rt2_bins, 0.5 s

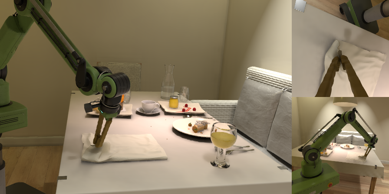R 14 -758 76, 11 38 -92, 27 88 40, 1. Camera -790 -1472 499, 82 53 -22, 55 -83 6

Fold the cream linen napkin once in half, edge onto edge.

0 128 109 119 129 128 131 241
